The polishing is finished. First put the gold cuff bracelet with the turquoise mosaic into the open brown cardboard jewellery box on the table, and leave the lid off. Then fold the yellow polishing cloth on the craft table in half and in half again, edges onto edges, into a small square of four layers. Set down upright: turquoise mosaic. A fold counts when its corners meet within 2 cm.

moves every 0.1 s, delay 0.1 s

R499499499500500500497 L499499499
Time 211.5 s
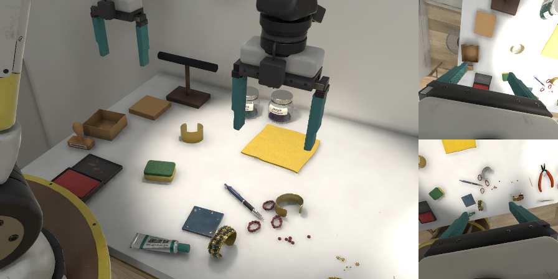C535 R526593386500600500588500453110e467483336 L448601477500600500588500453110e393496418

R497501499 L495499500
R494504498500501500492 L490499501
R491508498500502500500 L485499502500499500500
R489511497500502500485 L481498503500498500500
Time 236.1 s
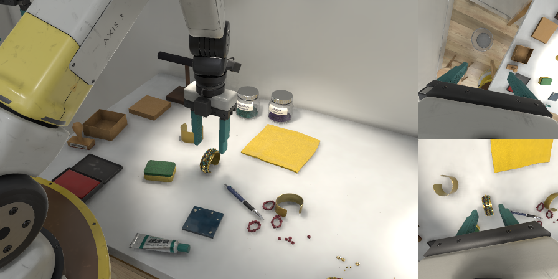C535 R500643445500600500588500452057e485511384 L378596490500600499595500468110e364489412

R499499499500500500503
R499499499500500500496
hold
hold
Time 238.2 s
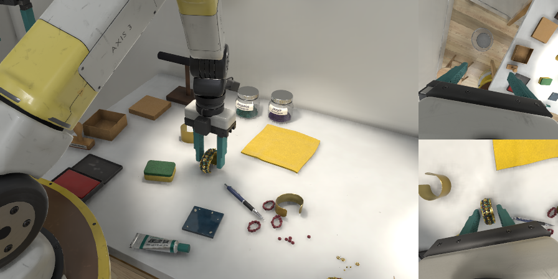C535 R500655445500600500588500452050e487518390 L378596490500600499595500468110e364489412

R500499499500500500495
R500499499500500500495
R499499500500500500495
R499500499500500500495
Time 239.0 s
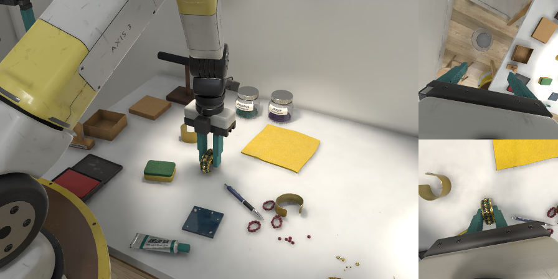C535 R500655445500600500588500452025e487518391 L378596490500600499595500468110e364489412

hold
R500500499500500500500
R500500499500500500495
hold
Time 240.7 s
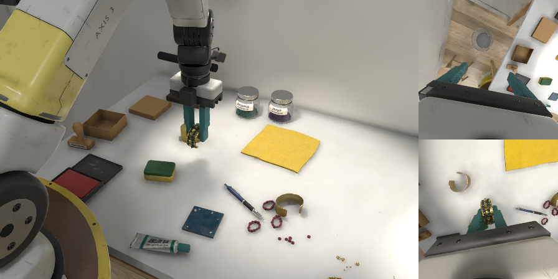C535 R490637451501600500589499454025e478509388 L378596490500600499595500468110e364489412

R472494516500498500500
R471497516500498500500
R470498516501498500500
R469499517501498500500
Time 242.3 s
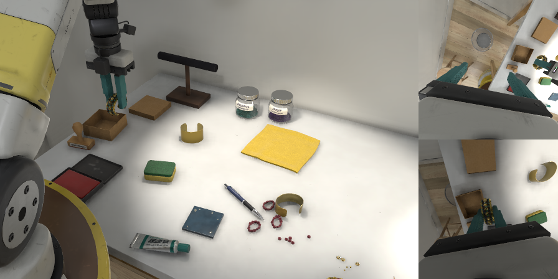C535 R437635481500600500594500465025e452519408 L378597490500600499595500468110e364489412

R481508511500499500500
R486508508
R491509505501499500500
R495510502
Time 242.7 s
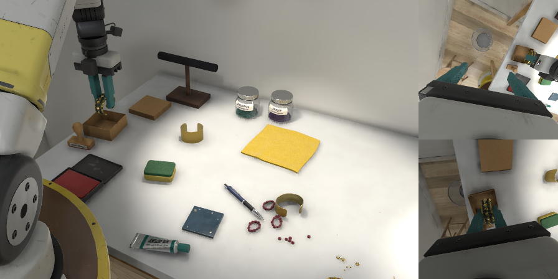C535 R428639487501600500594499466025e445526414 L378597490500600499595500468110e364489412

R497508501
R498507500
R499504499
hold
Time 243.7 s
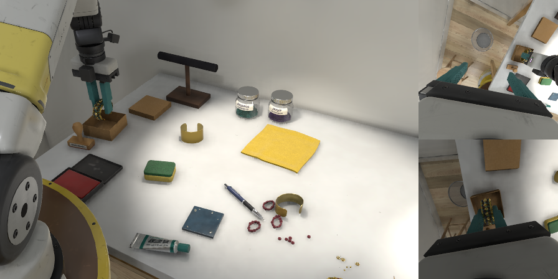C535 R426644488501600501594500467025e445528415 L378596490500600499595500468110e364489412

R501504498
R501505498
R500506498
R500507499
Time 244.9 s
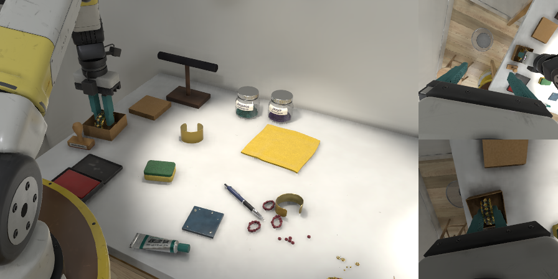C535 R426654487501600501594499467025e444533418 L378597490500600499595500468110e364489412

R500502499
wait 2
R500500499500500500514
R500500499500500500507
hold
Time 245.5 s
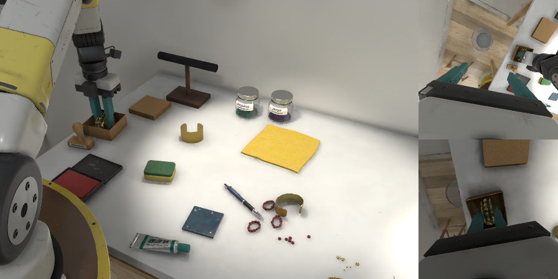C535 R426654487501600500594499467025e444534418 L378596490500600499595500468110e364489412

hold
R501499498500500500504
hold
hold
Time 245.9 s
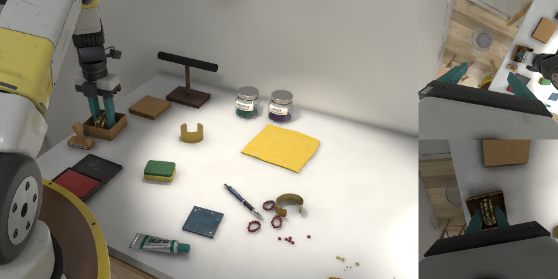C535 R426655487501600500594499467032e444534418 L378597490500600499595500468110e364489412

R500499499
hold
hold
hold
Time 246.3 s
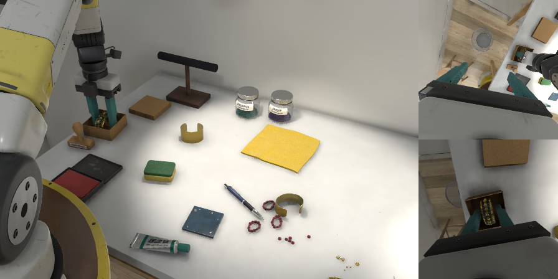C535 R426655487501600500594499467043e444534418 L378596490500600499595500468110e364489412

hold
R500495499
R500491499
R500488499
R500487499
R500485498
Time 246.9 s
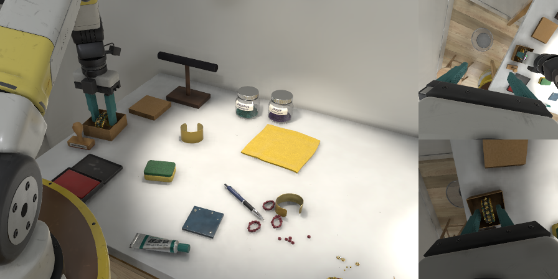C535 R426652487501600500594499467043e444532417 L378596490500600499595500468110e364489412

R501483498
R502480499
R503479499
R506477498500498500500
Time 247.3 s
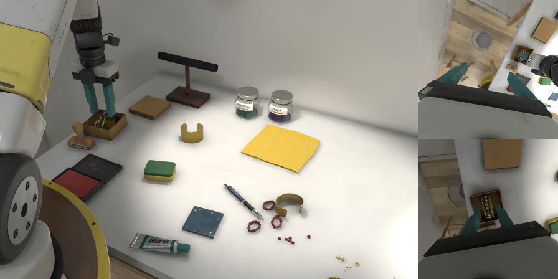C535 R426643487501600500594499467043e444527414 L378596490500600499595500468110e364489412

R509477496500497500500e511491493
R506485497
R502495498
hold
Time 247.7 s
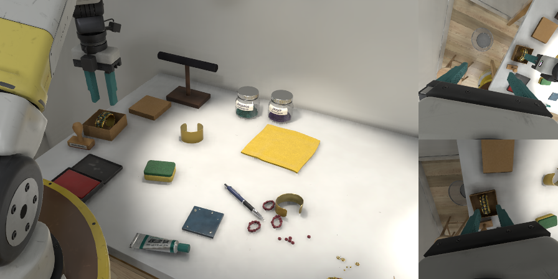C535 R429636487501600501595499469043e447523412 L378596490500600499595500468110e364489412

hold
R508497496500498500500
R515494494500495500500
R520493493500493501500
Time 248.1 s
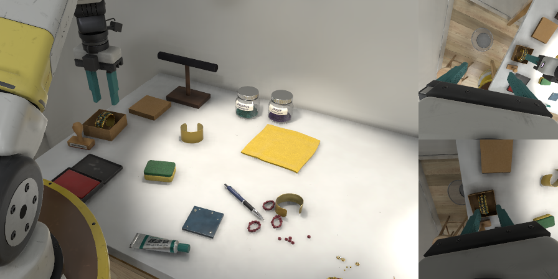C535 R432635486501600500596499473043e449522411 L378597490500600499595500468110e364489412

R523494492500492500500
R527495489500491500500
R530495488500490500503
R533496488500488499500
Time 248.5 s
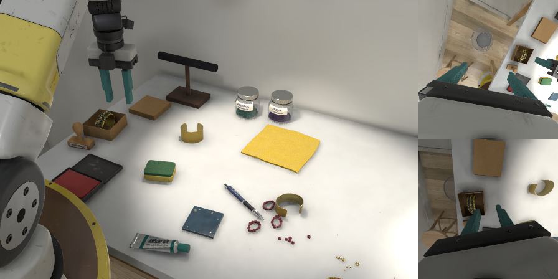C535 R444633482501600500599500486043e457519407 L378596490500600499595500468110e364489412

R534497488500487499500
R537497487500486500500
R539497487500485500495
R540497486500485499494
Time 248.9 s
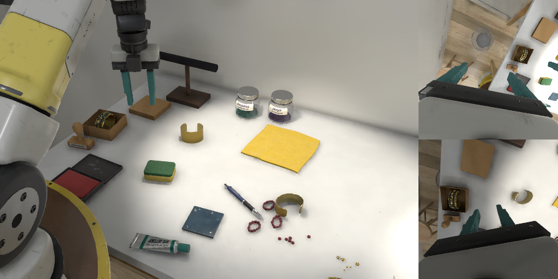C535 R460632477501600501600499508046e468517402 L378596490500600499595500468110e364489412

R540498486500485499500
R539499486500486500500
R538500486500487500500
R537501487500487499500
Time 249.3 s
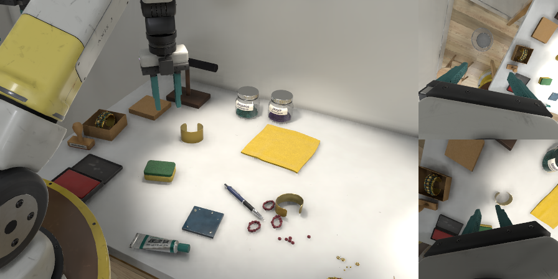C535 R477632471502600501595498530040e478516396 L378596490500600499595500468110e364489412

R537501487500487499500
R538502487500487499500
R539502487500487500503
R538503487500487500500e524510488
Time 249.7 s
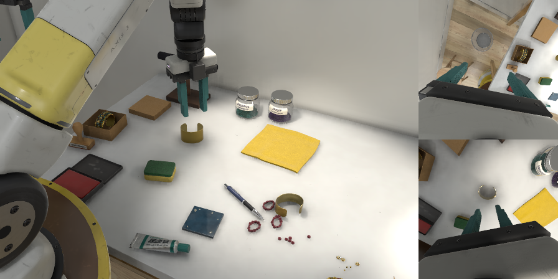C535 R494633466502600501587498549040e487518390 L378596490500600499595500468110e364489412

R537504487500487499497e523510488
R535505487501488499500
R534505488501489500500
R532505489500489500500
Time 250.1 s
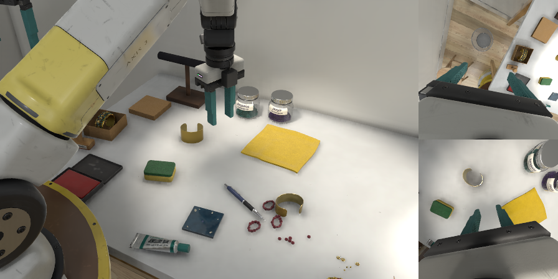C535 R510635461502600503576497564037e496521384 L378596490500600499595500468110e364489412

R531505490500490499500
R528506490500491499500
R526506491501492500500
R523507492501493500500
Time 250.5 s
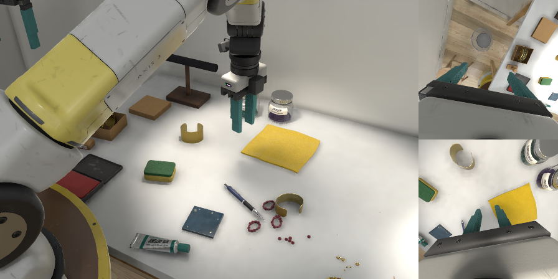C535 R523638457502600503566496575037e503526381 L378596490500600499595500468110e364489412

R521507492500494499503
R517508494500494499500
R515509496500495500500
R513511496500496500496
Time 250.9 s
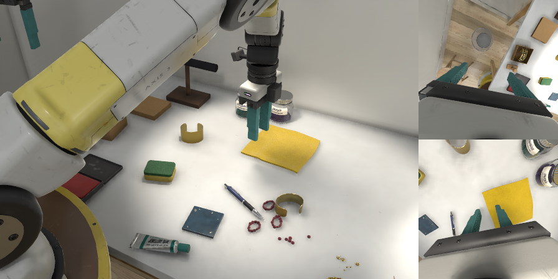C535 R531641455502600503560496580040e506529380 L378596490500600499595500468110e364489412

R512514496500497500500
R511514496500497500500
R509514496500497500500
R507513497
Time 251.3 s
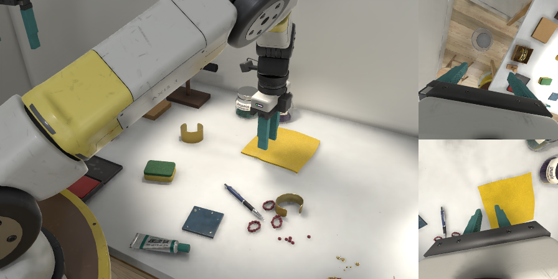C535 R536647454502600503555497583036e509534380 L378596490500600499595500468110e364489412

R506513497501499499500
R505510497501498499500
R504507498
R502504499
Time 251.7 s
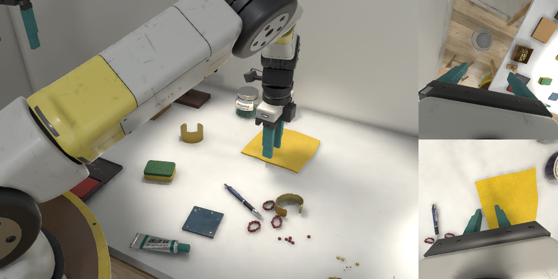C535 R539653453502600504553496585036e511539380 L378596490500600499595500468110e364489412

hold
R499498500500500500500
R499498500
hold
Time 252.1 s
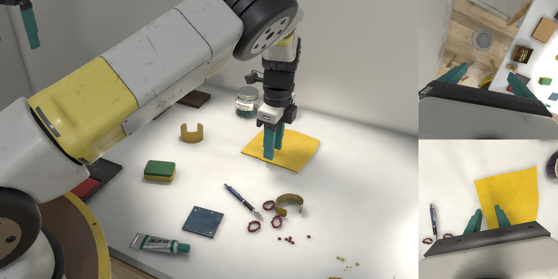C535 R539653453502600503553496585036e511539380 L378596490500600499595500468110e364489412

R500500499
R500501499
R500502499
R499503499
R499504499
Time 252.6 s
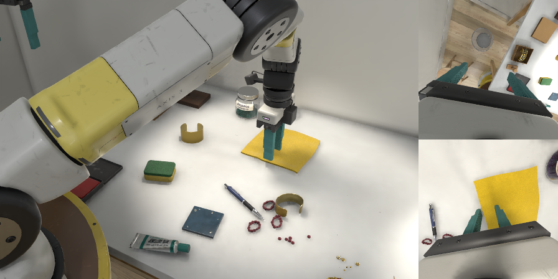C535 R540654453502600503553496585036e511540380 L378596490500600499595500468110e364489412

R499505500
R499505500
R499505500
R499505499
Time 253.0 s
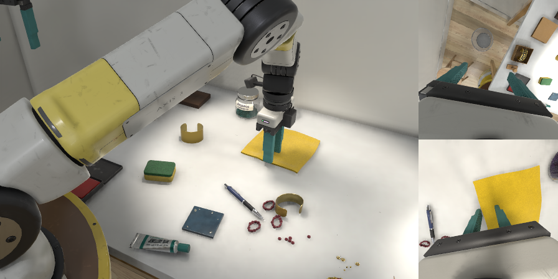C535 R539657453502600503553496585036e512541381 L378596490500600499595500468110e364489412

R499504499
R499503499
R500502500
hold
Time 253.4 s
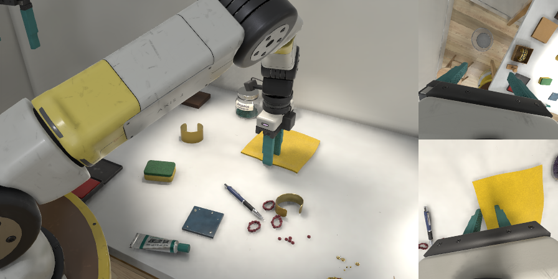C535 R539658453502600503553496585036e512542382 L378596490500600499595500468110e364489412

hold
hold
R499502499500500500496
hold
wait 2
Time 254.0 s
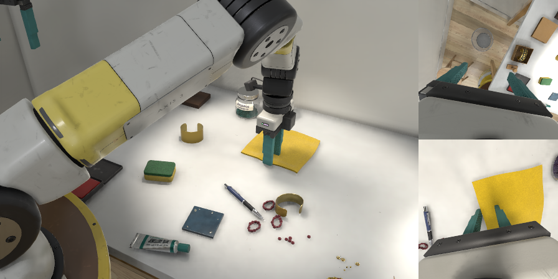C535 R539658453502600503553496585036e512543382 L378596490500600499595500468110e364489412

hold
hold
R499501499500500500496
hold
hold
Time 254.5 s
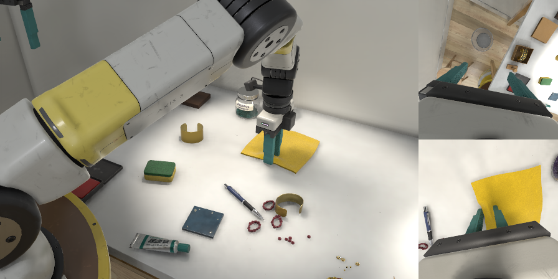C535 R539658454502600503553496585029e512543382 L378596490500600499595500468110e364489412

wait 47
R499502499500500500496
hold
hold
hold
R499501498500500500497
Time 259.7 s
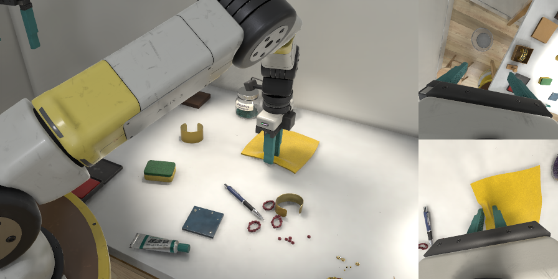C535 R539658454502600503553496585025e512543382 L378596490500600499595500468110e364489412

hold
R499502499500500500497
hold
R499501498500500500497
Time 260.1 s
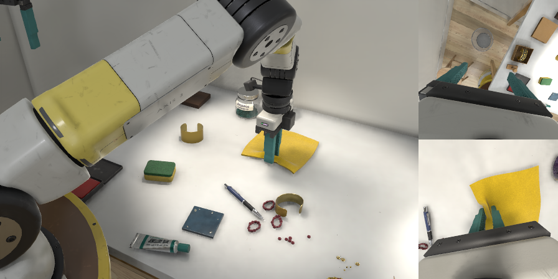C535 R539658454502600503553496585019e512542382 L378596490500600499595500468110e364489412

hold
hold
hold
R500501498500500500496
hold
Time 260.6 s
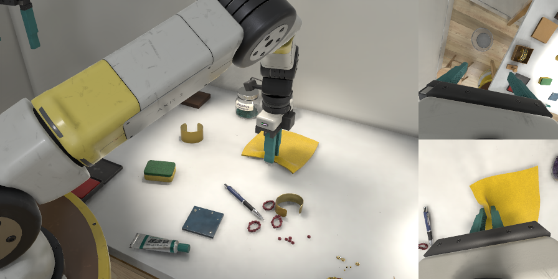C535 R539658454502600503553496585013e512542382 L378596490500600499595500468110e364489412

hold
hold
R499502498500500500496
hold
hold
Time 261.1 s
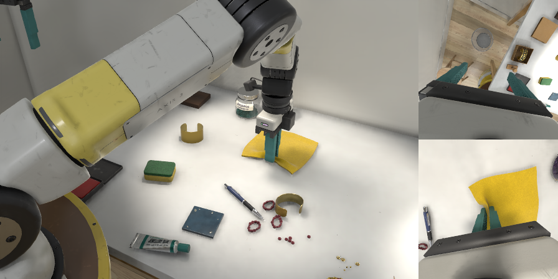C535 R539658454503600504553496585010e512542382 L378596490500600499595500468110e364489412

hold
R499501498500500501497
hold
R500502498
hold
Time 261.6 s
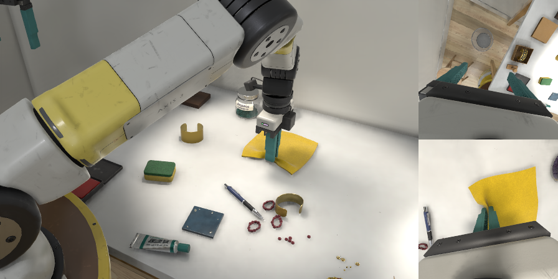C535 R539658454502600504553496585006e512542381 L378596490500600499595500468110e364489412

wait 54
R499500498
R499499497
R498497496500500500490
R497494496
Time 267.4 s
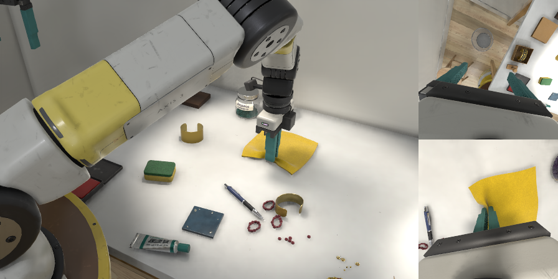C535 R539658453502600504553496585006e512542381 L378596490500600499595500468110e364489412

R497492496
R496491495
R496491494499500500500
R496490494
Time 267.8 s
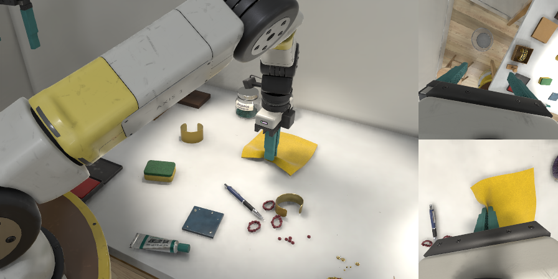C535 R538656452502600504553496585004e512539380 L378596490500600499595500468110e364489412

R495491494
R496490494499500501500
R497489495
R498489497
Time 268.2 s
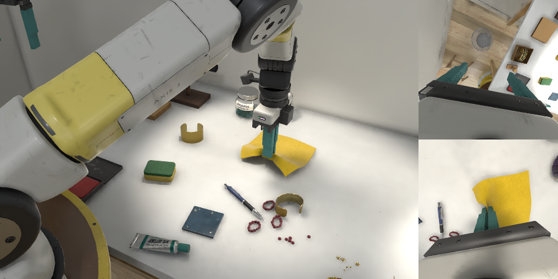C535 R536651449501600502553498585004e511534377 L378596490500600499595500468110e364489412

R499489498499500500500
R499490498
R499491498499500501500
R499493498
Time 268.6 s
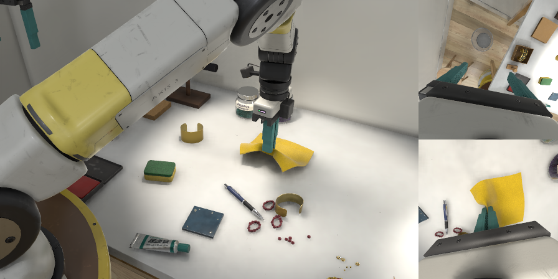C535 R536647448501600501553499585004e510532377 L378596490500600499595500468110e364489412

R500494499
R499495498
hold
hold
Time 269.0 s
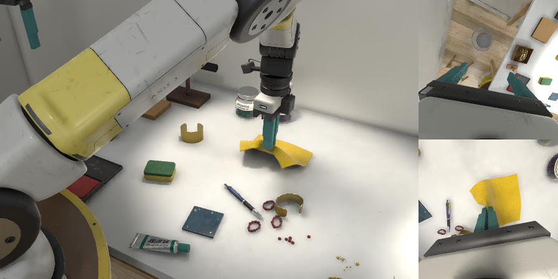C535 R536645448500600501553499585004e510531376 L378596490500600499595500468110e364489412

hold
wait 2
R500499500
R501499500
R501498501
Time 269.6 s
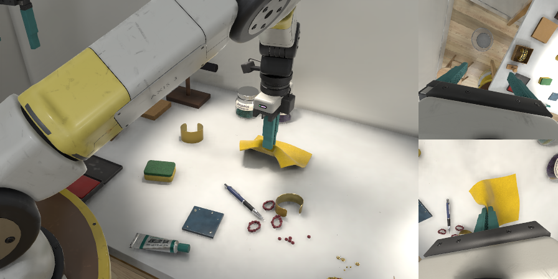C535 R536645448500600501553499585004e510531376 L378596490500600499595500468110e364489412

R502497503500501500500
R503498505e503509504
R504499506
R504499507
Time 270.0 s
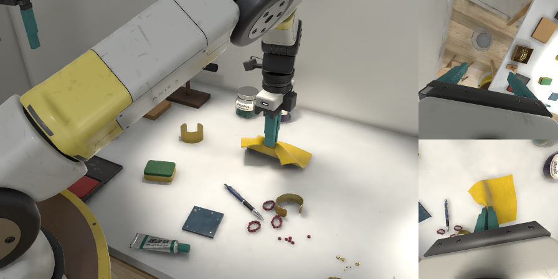C535 R538644451500600500554500584004e510534377 L378596490500600499595500468110e364489412

R505498508
R505499508
R505500507500501500500
R506501508
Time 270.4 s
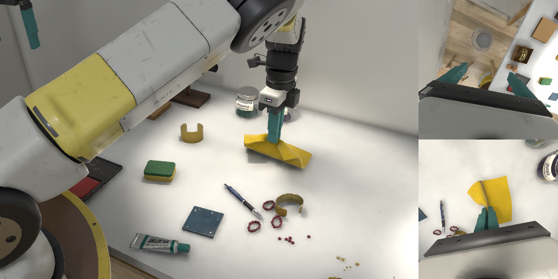C535 R540644454500600500554500584004e510537380 L378596490500600499595500468110e364489412

R506503508499501500500
R506505508
R505505507499500500500
R504505505
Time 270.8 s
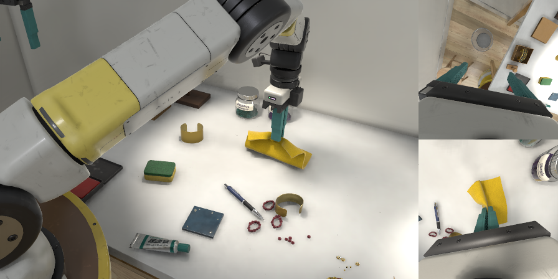C535 R543646458499600499555501584004e510543385 L378596490500600500595500468110e364489412

R504506504
R504506504500501501500
R503505503
R501504503499500500500
